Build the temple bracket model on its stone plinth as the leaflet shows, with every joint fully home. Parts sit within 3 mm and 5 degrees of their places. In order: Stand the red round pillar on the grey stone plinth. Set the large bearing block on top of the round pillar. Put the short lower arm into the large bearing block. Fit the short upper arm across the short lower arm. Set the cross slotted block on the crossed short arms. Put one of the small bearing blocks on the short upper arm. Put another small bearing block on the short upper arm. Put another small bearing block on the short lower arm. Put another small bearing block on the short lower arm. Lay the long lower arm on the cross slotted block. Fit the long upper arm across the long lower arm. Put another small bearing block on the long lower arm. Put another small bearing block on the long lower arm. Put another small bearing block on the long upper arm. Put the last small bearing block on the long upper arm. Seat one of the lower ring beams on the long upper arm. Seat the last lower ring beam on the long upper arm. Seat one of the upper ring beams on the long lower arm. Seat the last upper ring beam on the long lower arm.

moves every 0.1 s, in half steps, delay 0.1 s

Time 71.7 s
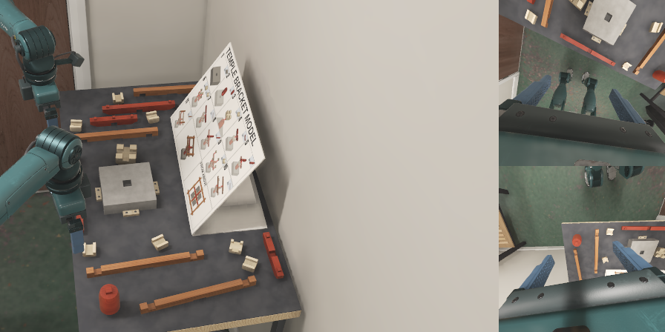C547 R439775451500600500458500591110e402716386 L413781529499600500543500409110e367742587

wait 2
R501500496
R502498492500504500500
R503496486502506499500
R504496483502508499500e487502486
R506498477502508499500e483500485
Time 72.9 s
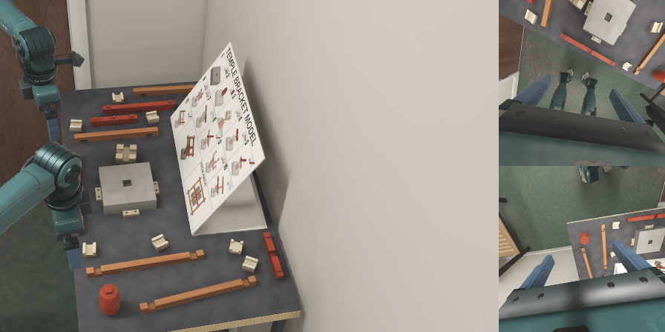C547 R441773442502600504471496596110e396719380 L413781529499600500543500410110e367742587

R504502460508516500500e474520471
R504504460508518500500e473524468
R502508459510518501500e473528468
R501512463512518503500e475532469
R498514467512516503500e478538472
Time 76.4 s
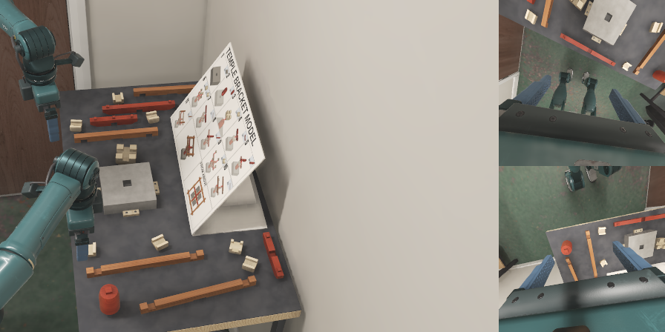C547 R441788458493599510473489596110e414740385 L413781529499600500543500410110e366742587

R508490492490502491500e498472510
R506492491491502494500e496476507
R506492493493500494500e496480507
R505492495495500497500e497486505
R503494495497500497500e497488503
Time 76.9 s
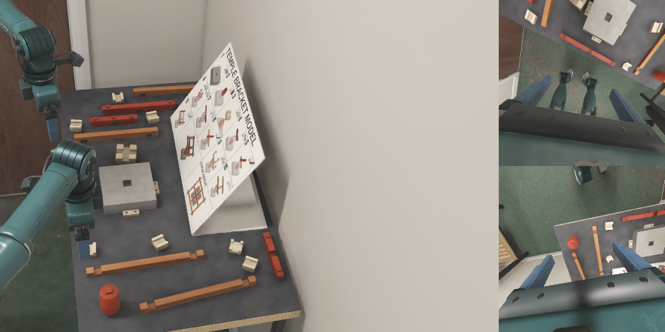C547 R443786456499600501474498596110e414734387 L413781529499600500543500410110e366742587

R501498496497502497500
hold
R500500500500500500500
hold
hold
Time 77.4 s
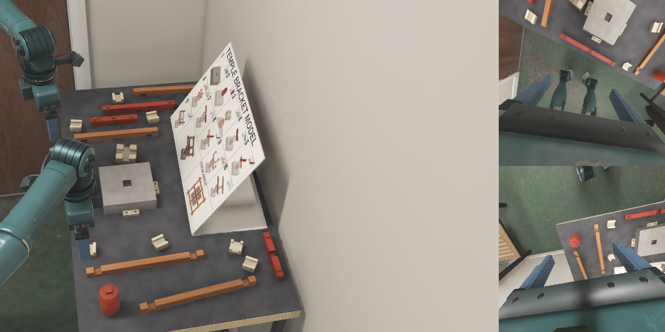C547 R443785456500600500474500597110e413732387 L413781529499600500543500410110e366742587

hold
B504501498
B514504493
B528508486
B541512480
B551515475
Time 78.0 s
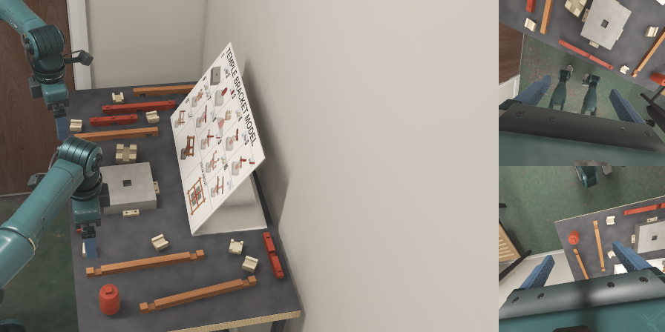C547 R448785457500600500477500597110e416732389 L420781532499600500540500408110e373742590

B558517471
B562518469
B563517469
B560517470
B555515472
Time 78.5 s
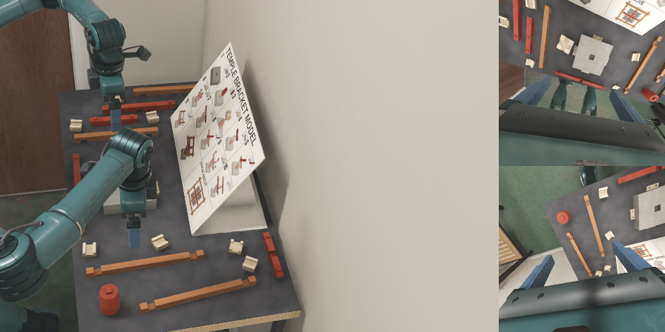C547 R473785465500600500488500599110e433732401 L454781542499600500529500404110e415742606

B546513476
B536510482
B522507489
B510503495
hold
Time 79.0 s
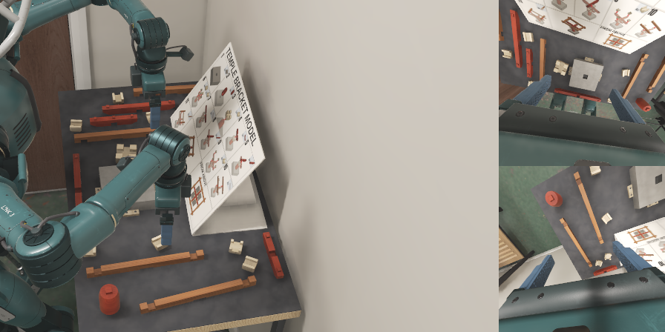C547 R485785468500600500494500600110e441732406 L470781546499600500524500403110e435742611

hold
R500500500
hold
hold
hold
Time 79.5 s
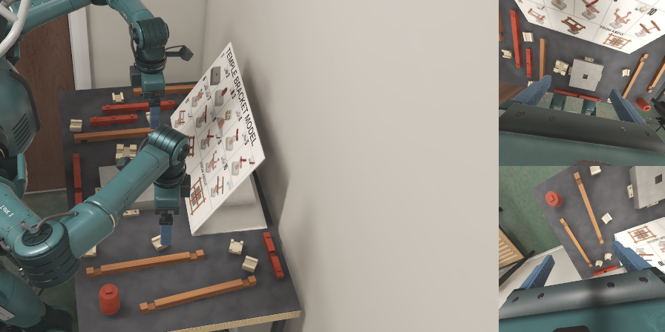C547 R484785468500600500494500600110e441732406 L469781545499600500524500403110e435742611

hold
R500510500e500510500 L500510500e500510500
R500524500e500524500 L500526500e500524500
R500536500e500536500 L500536500e500536500
R500530500e500532500 L500530500e500532500
R500516500 L500516500
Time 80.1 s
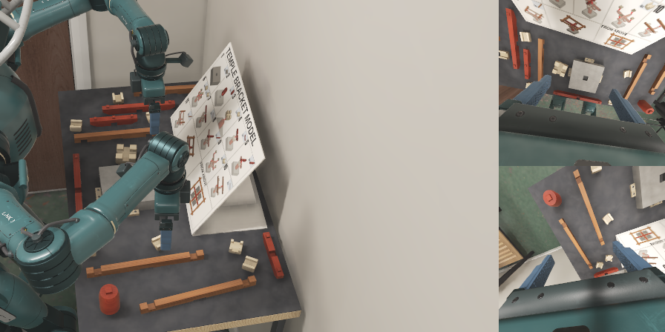C547 R484791468500600500494500600110e441736406 L470787546499600500524500403110e435746611

hold
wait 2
L500500500
E501500
E513503
E531507
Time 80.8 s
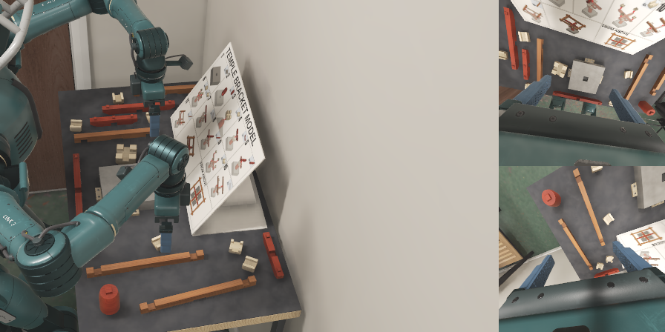C547 R484792468500600500494500600110e441738406 L470788546499600500524500403110e435748611

E544509
E539508
hold
hold
hold
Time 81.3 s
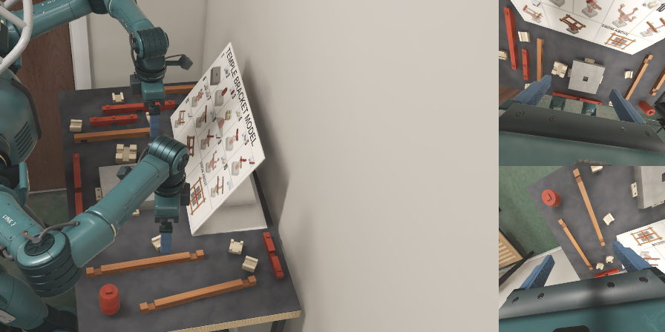C547 R484792468500600500494500600110e441738406 L470788546499600500524500403110e435748611

hold
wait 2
R493492496500498502460 L496490507500500500460
R484484490499496504460 L490482518500500500460
R467492482499496504460 L477480536500500500460e472476533
R451510472501494506500 L468484552500500500460e458474550
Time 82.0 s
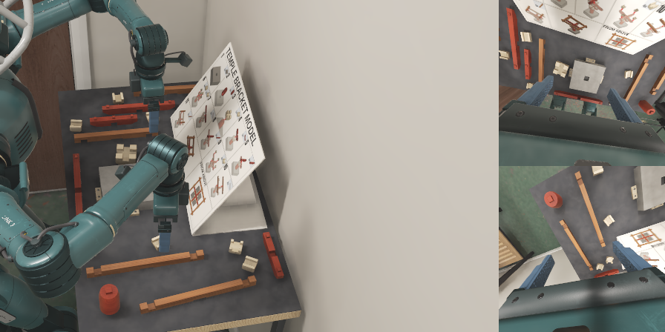C547 R483790467499600500493500600110e440738405 L469786547499600500524500403098e434747613

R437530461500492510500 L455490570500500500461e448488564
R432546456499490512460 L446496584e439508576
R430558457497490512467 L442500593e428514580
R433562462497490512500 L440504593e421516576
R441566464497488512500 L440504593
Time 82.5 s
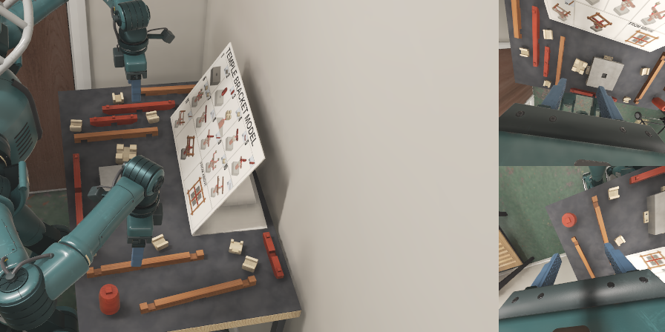C547 R467799457491600499486500599077e431750395 L457784566500600500524500403053e419746630

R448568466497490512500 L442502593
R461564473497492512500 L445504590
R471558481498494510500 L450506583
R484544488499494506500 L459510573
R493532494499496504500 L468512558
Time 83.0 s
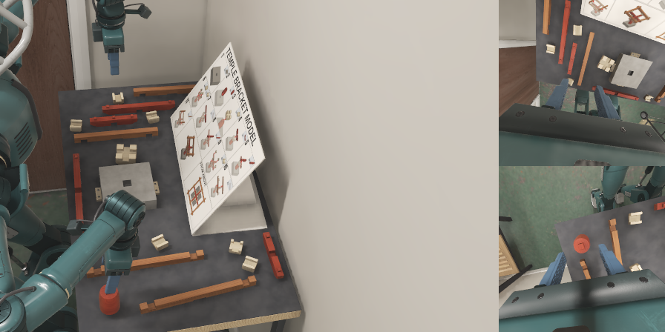C547 R455815449482598496477500597062e422762390 L442785589500600500524500403050e396752645

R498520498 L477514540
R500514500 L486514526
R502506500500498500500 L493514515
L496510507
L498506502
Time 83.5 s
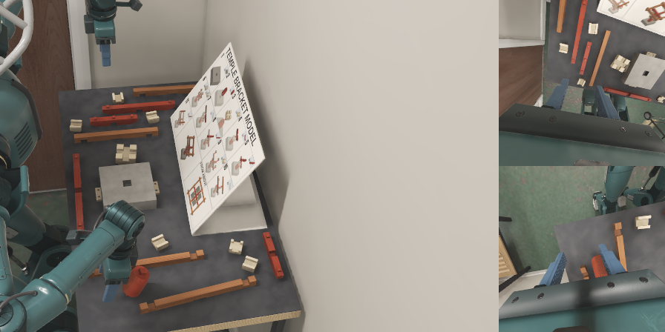C547 R454820449480598495475500597062e422763390 L436788599499600500524500403050e385756649

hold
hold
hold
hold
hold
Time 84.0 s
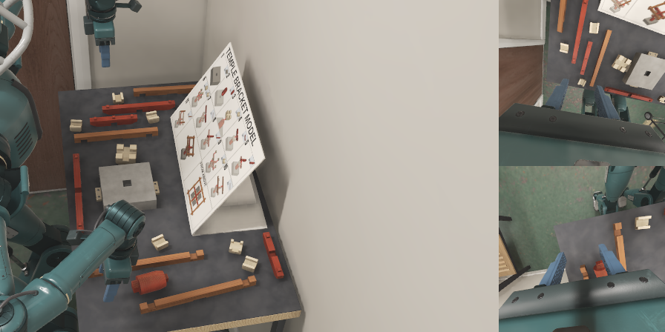C547 R454820449480598495475500597062e423762390 L436789599499600500524500403050e385757650

hold
R500494500499500504495 L497492512
R503486503498498510500 L497486524
R510482509494498515500e541478518 L492488543
R519486515494496519500e555470527 L490498553
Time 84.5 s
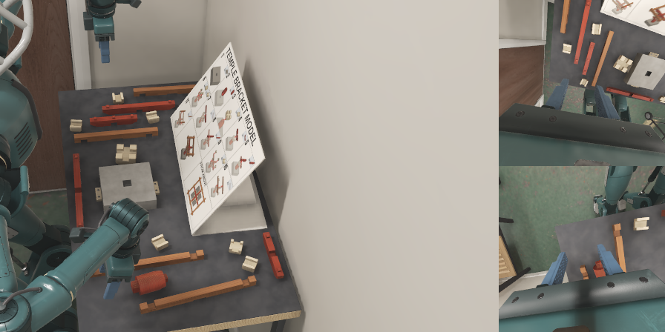C547 R455818449476597494474500597057e424761391 L435787602499600500524500403050e383757650

R530492521492494525500 L491506547
R539496525491494529500 L494512534
R540506530491494531500 L498512518
R538512529491492531500 L498510508
R536514529490492533500 L500504502
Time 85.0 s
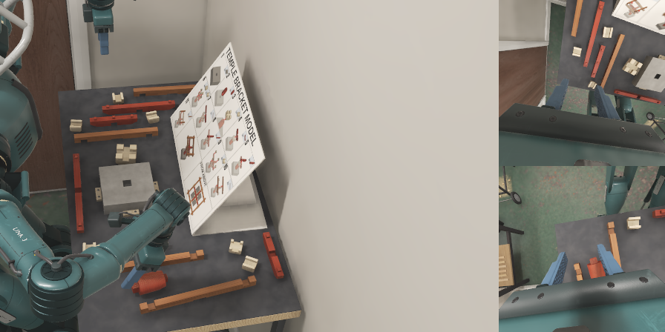C547 R463818455454587485469500595057e443752403 L434789611499600500524500403050e375759651

R539514527489492532500
R539518525489494530500
R533522524490494526500
R525524518491494523500e544520568 L500500500
R517522514494494519500e534520557
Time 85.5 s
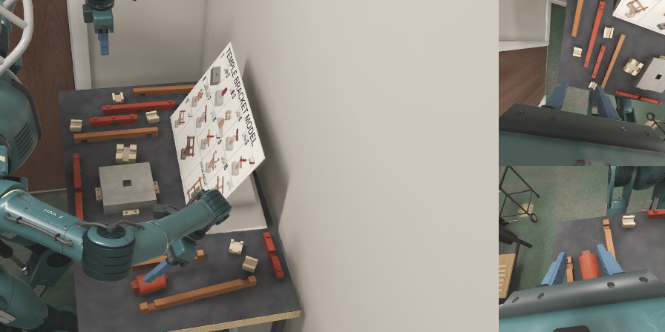C547 R472822462433570474463500593057e462754424 L434789611499600500524500403050e375759651

R508518508494496515500e522516540
R503516505496498509500
R502512500497500505500
hold
R500502500500500502500
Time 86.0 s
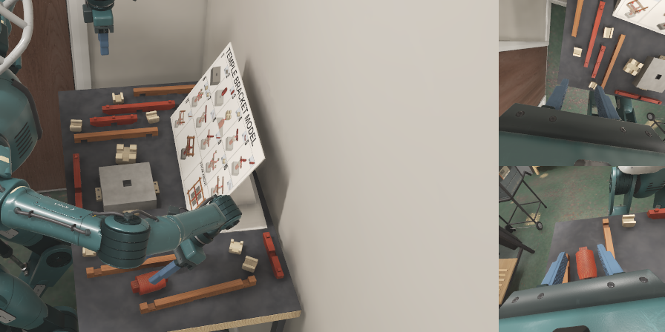C547 R474826464427561469461500592057e467758433 L434789611499600500524500403050e375759651

hold
hold
hold
R500512500
R500526498
R500542498
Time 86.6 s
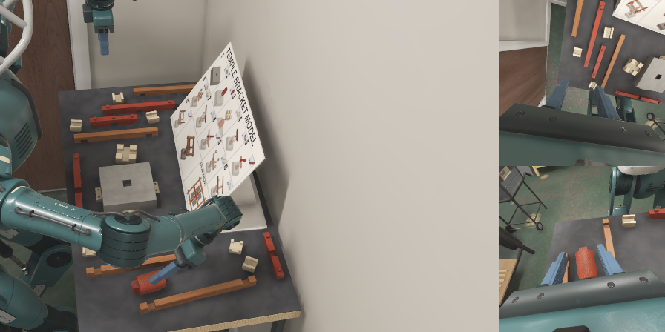C547 R474827464427561469461500592057e467759434 L433789611499600500524500403050e375759651

R502550498
R502550500
R500542500
R500530502
R500522502
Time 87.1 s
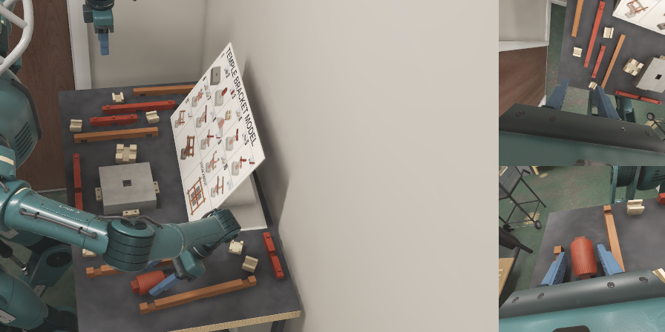C547 R474839463426560469461500592057e469766437 L434789611499600500524500403050e375759651

R500512502
R500508500
hold
hold
hold
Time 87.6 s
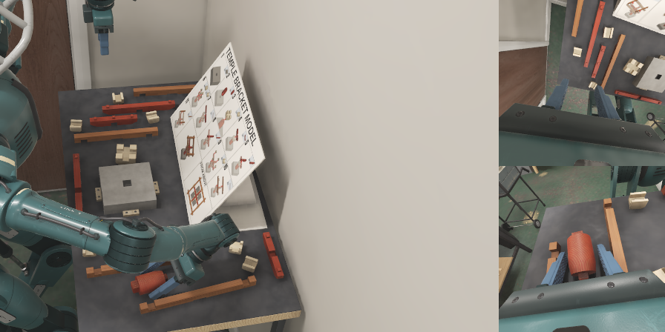C547 R474842464427561469461500592057e469768438 L434789611499600500524500403050e375759651

R500500500500500498480
hold
R500500500500500500500
hold
hold
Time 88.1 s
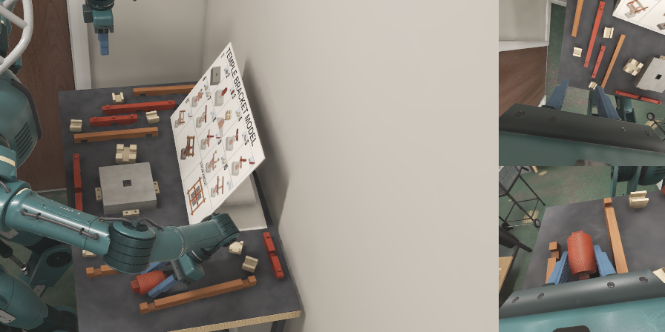C547 R474842464427561469461500592044e469767437 L434789611499600500524500403050e375759651

hold
R500500500500500500490
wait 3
R500496500
R502490500
R502476500
R500464500e497474493 Le500500500
R500454500
R502450500
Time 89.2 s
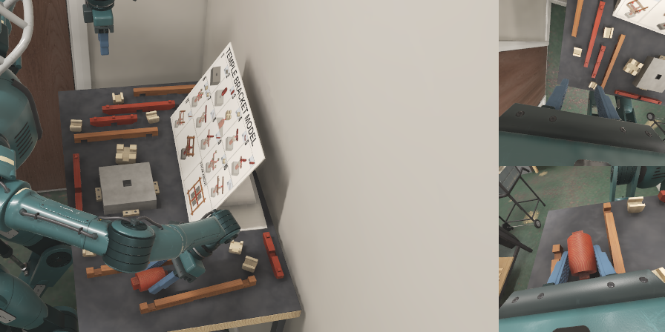C547 R475838464427561469461500592043e469765436 L434789611499600500524500403050e375759651

R502456500
R500466500
R498478500
R498486500
hold
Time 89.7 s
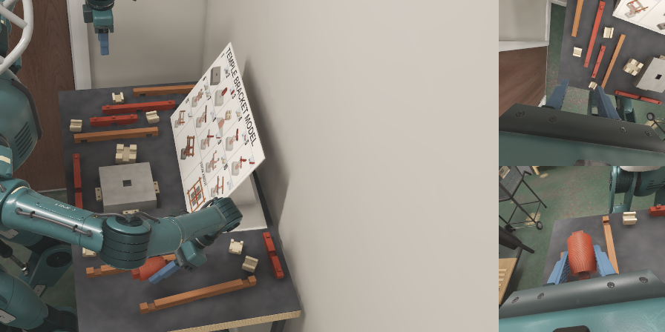C547 R475828464427561469461500592043e467760434 L434789611499600500524500403050e375759651

hold
hold
R499492504501500496500
R498486510504500491500
R496484519507500485500
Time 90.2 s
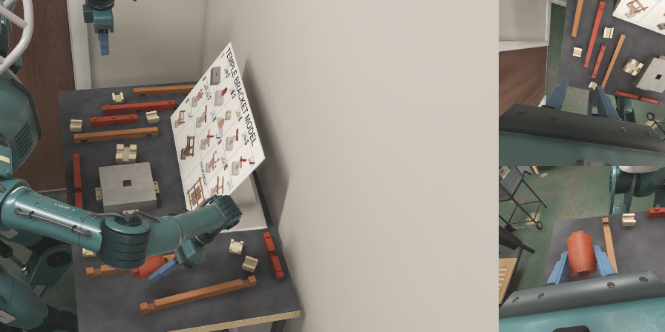C547 R474826465429564470461500592043e467758433 L434789611499600500524500403050e375759651

R493486529508502481500
R492486543510502474500e490468490
R489488555513504470500
R487490558513504468500
R487492558514504466500
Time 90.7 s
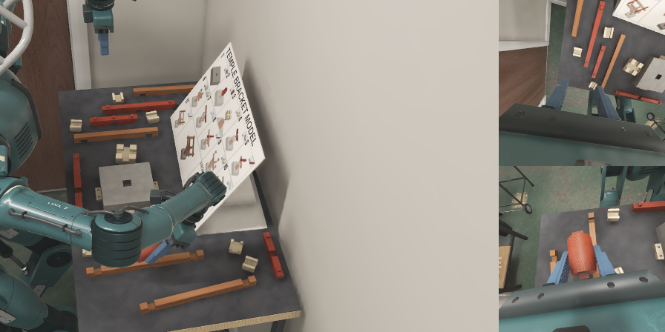C547 R472823475443579477463500593043e465752430 L433789611499600500524500403050e375760651

R487494558514502466500
R486494560514504466500
R487496558512504466500
R487496558512504466500e495474503
R484494560514502466500e497472512
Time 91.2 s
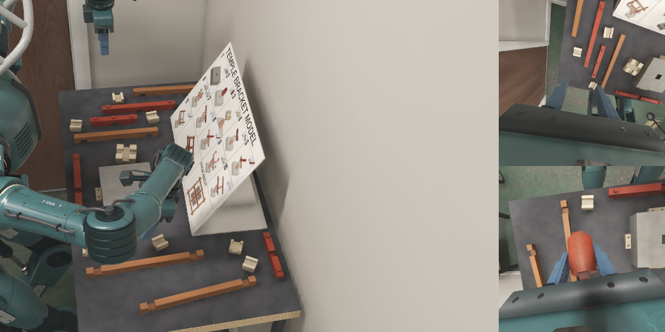C547 R469822490470595488465501594043e463747428 L434789611499600500524500403050e375759651

R483492564514502466500e500470518
R483494564512502466500
R483496564512504466500
R488496563512504466500
R492494564512502466500
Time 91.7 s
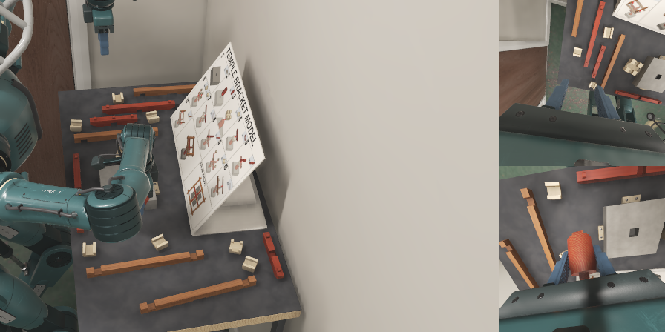C547 R464820508503600501468501595043e464739437 L434789611499600500524500403050e375759651

R492492564512502464500
R489492565512504464500
R488496563512504466500
R489498559512502466500e501476584
R489498557510502465500
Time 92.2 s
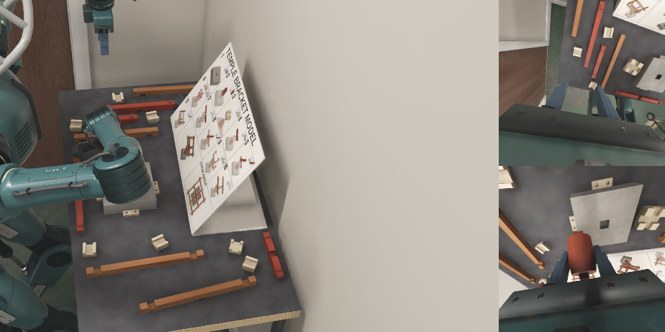C547 R462819523531594510470500596043e465734451 L434789611499600500524501403050e375759651

R488500555509502469500
R489504547508502473500
R493508537507502477500
R497512524506502483500
R497516512505502487500
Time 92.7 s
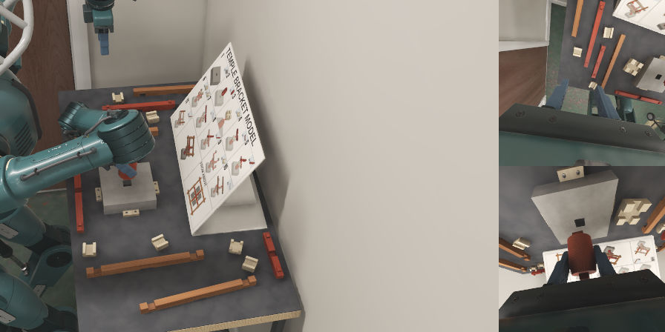C547 R460820535555582516472500596043e464733476 L434789611499600500524500403050e375759651

R499518504
R498516500
R500512500500504500500
R500508498500508500500
hold
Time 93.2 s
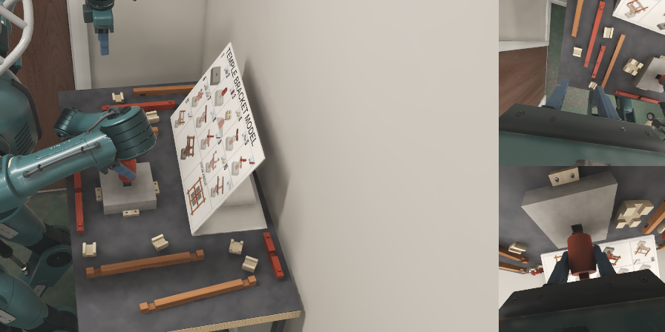C547 R459824536558580516474500597043e465735479 L434789611499600500524500403050e375760651

hold
hold
R500504500
R500512500
R498518500
R498512500
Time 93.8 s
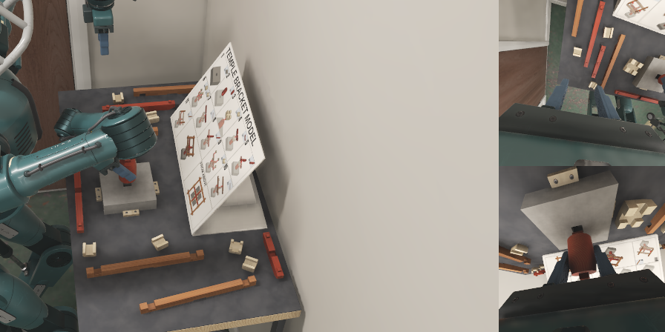C547 R459825535558580514476500597043e465736480 L434789611499600500524500403050e375760651

hold
hold
R500504502
R500516502
R500524500
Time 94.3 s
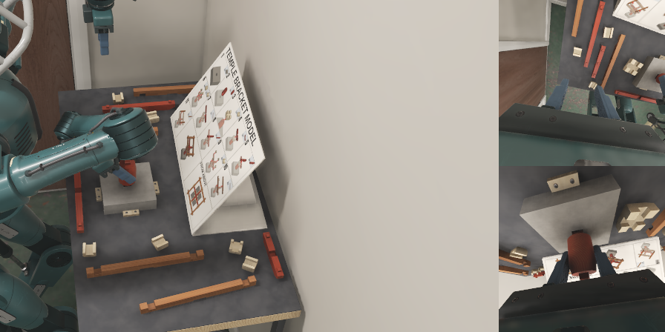C547 R459827536558580514476500597043e465738481 L434789611499600500524500403050e375760651

R500522500
R500512500
hold
hold
hold
R500502500500500502514 L501494496500496500520
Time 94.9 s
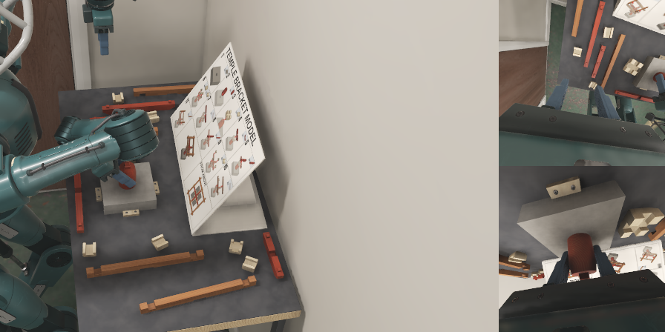C547 R459831535559580514476500597043e466740483 L433789611499600500524500403050e375759651

R500502500500500502513 L504488491500490500500
L509490477500482500500e519482496
R502498500 L515498462500476500500e530480495
R502486500 L518506449500470500500e543488493
R502472500 L519516443500466500500e549492491
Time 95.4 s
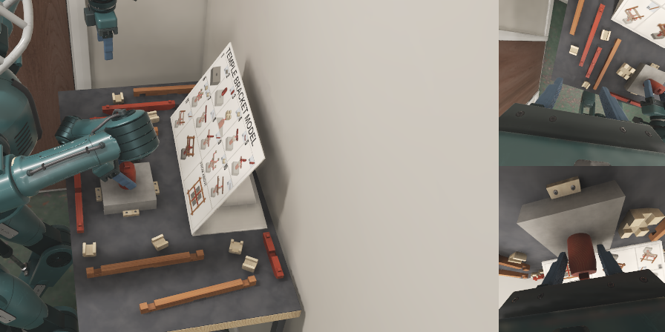C547 R459830536558580514476500597056e466740483 L436788604499600500540501408070e381756650

R500454500 L522526441500462500500
R502440498500502500500 L523534444500462500500
R516432491501510504500 L523538446498462500500
R535432481502520509500 L520540447498462500500
R549438466503528513500 L520542447500460500500
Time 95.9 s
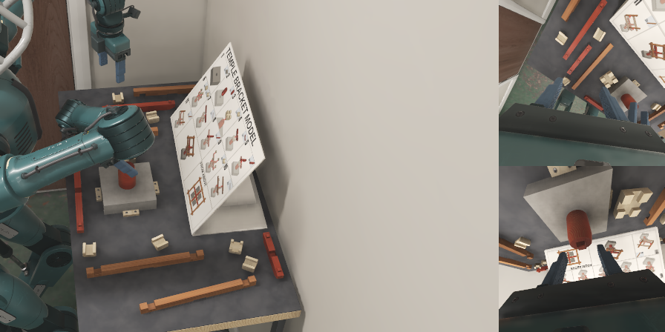C547 R463815534556582511483499599056e464730473 L442797590499600500568501427070e395756647

R554446451505530513500 L522546448500460500500
R557454441507532514500 L522548448500460498500
R559460440507532514500 L522548450500462500500
R564466437508532512500 L520548449498462500500
R567474433508532512500 L519552451498460500500e548510470
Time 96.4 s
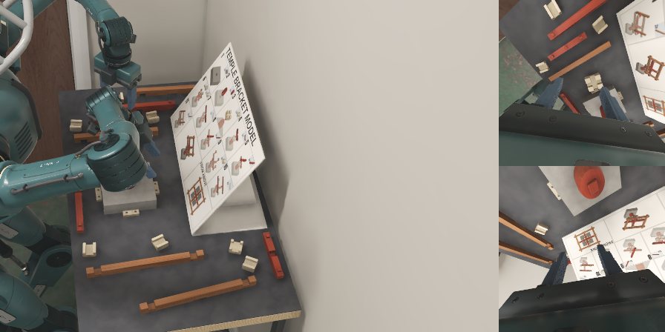C547 R476804521548588502509493599056e463728454 L448808578499600500588501452070e406758642

R567484431509532512500 L517552455500460498500
R569490432510532510500 L516550456500462498500
R569498430510532510500 L513550462498464500500
R569504430510532510500 L511550468498466500500
R572510436512532509500 L508544475500470500500
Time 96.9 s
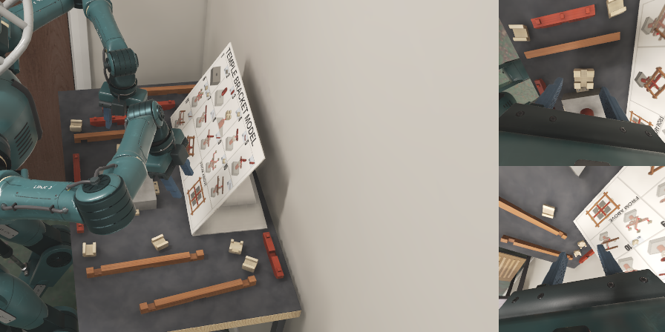C547 R494801503538592498538487592056e460733434 L452821567499600499599501485070e418762635

R574514445513532507500 L506538483500474500500
R576516448513532507500e499522479 L503530488500482500500
R578518448513532507500e499518485 L501522494500488500500
R579522450513532505500 L502514498500492498500
R580528455513532505500 L502508502
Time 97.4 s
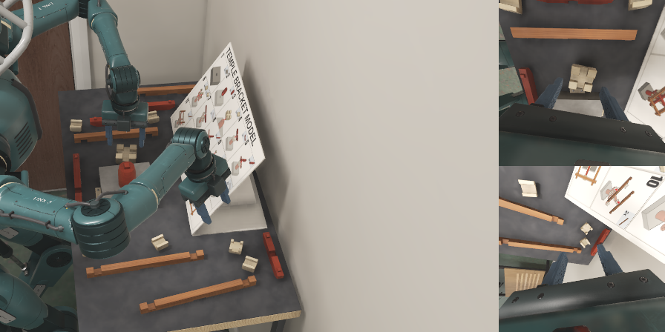C547 R513805489530595499563481575056e459740426 L453830563499600499600501503070e422766631

R581532461516532504500 L500502502500498500500
R580538465516532502500 L500500502
R580546475514532501500
R577552485514532501500
R570556500515530499500
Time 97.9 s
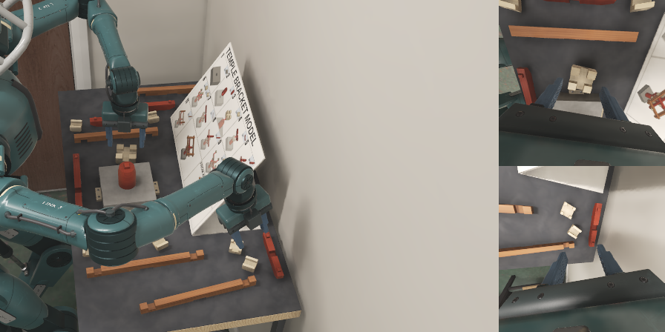C547 R536816480527596503584475548056e465750431 L453830563500600500600500505070e422767631

R561556510515528497500
R549552517511524496500
R536546521509520498500
R522534519507514497500
R509522512507510497500
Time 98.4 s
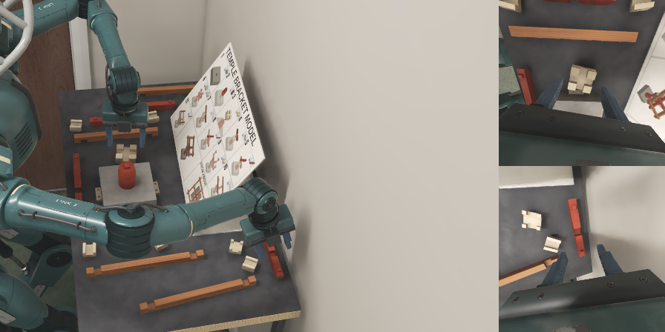C547 R548829483529595507592470527056e470760440 L453830563500600500600500505070e422767631

R503514507
R502508502502504498500
R502504502500502500500
hold
hold
